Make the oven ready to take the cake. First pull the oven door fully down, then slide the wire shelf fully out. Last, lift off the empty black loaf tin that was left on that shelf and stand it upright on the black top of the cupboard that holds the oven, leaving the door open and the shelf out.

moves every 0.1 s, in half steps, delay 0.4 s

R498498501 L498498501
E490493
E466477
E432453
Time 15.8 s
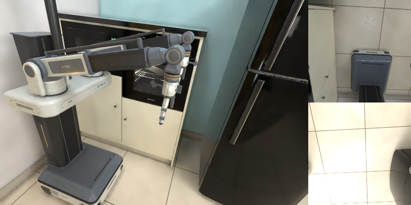C529 R521587389501600501531499595126t500425646i512574647m488574647e498532396 L548577469500600500469500405126t500575645i512426647m488426647e525523477

E400431
E379416
L497496500 E375413
R497496500 E388423
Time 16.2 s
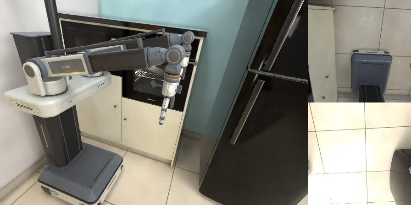C529 R521587389501600501531499595126t500425646i512574647m488574647e498532396 L548577469500600500469500405126t500575645i512426647m488426647e525524477

E418444
hold
hold
hold
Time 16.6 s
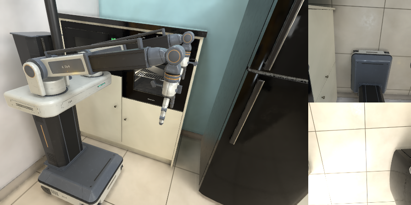C529 R521587389501600501531499595126t500425646i512574647m488574647e498532396 L548577469500600500469500405126t500575645i512426647m488426647e525524477

hold
hold
hold
hold
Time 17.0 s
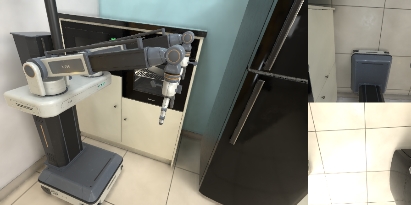C529 R521587389501600501531499595126t500425646i512574647m488574647e498532396 L548577469500600500469500405126t500575645i512426647m488426647e525523477

L498498501
R498502501 L498502501
R498510501e500514500 L498510501e500512500
R498518499e500522500 L498516499e502520499
R498524499e500528500 L498524499e502526501
R498528501e500530500 L498528501e500532500
R498534501e500536500 L498534501e500538500
